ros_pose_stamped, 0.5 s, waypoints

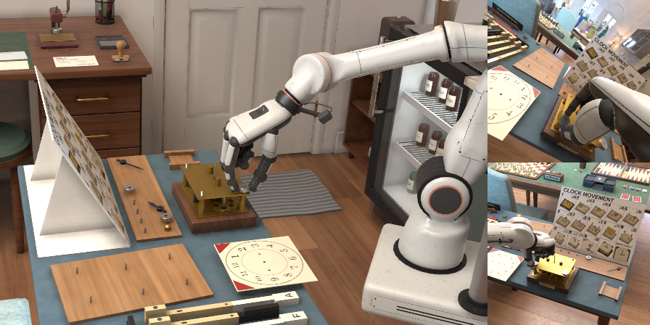R 482 157 102, 7 5 -100, 82 57 8, 8, tips 21 45 176, 22 87 178, 9 62 103, -14 57 92, -30 56 83. Base. Camera 70 1614 913, 25 -86 -45, -95 -31 7
pose: {position: {x: 0.4825, y: 0.1574, z: 0.1022}, orientation: {x: 0.463, y: 0.885, z: 0.037, w: 0.018}}
gripper: {position: 0.0084}
thumb: {thumb_x: 0.0214, thumb_y: 0.0452, thumb_z: 0.1763}
index: {index_x: 0.0222, index_y: 0.0875, index_z: 0.1778}
middle: {middle_x: 0.0090, middle_y: 0.0624, middle_z: 0.1026}
ring: {ring_x: -0.0143, ring_y: 0.0575, ring_z: 0.0915}
little: {little_x: -0.0300, little_y: 0.0558, little_z: 0.0827}
base: {forward: 0.0000, left: 0.0000, turn_left: 0.000}

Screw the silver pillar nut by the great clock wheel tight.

pose: {position: {x: 0.4814, y: 0.1573, z: 0.1014}, orientation: {x: 0.567, y: 0.823, z: 0.032, w: 0.024}}
gripper: {position: 0.0000}
thumb: {thumb_x: 0.0231, thumb_y: 0.0615, thumb_z: 0.1719}
index: {index_x: 0.0248, index_y: 0.0727, index_z: 0.1736}
middle: {middle_x: 0.0091, middle_y: 0.0625, middle_z: 0.0946}
ring: {ring_x: -0.0141, ring_y: 0.0584, ring_z: 0.0839}
little: {little_x: -0.0293, little_y: 0.0577, little_z: 0.0762}
base: {forward: 0.0000, left: -0.0002, turn_left: 0.000}
